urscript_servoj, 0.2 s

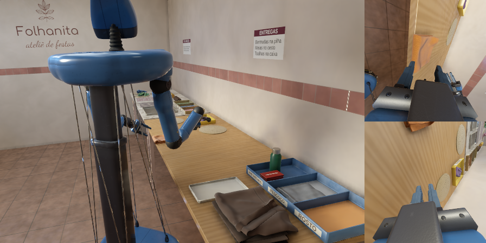R joints 13 9 108 28 -80 -126, 606 -227 140, 63 34 -70, 62 33 72, 18. L joints 13 3 99 53 -78 23, 557 147 91, 50 -68 -53, 31 -43 85, 53. Torso joints 675. Base. Camera -1156 -808 720, 90 35 -28, 35 -94 -4
servoj([0.2214, 0.1590, 1.8772, 0.4949, -1.3985, -2.2064]) # right
rq_move(206) # right
servoj([0.2246, 0.0552, 1.7310, 0.9194, -1.3590, 0.4060]) # left
rq_move(110) # left
set_torso([0.675])
set_base([0.000, 0.000, 0.0000])

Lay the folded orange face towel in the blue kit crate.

servoj([0.2212, 0.1594, 1.8763, 0.4943, -1.3981, -2.2062]) # right
servoj([0.2810, 0.0282, 1.6673, 1.0487, -1.3242, 0.2782]) # left
rq_move(102) # left
set_base([0.000, 0.000, 0.0001])
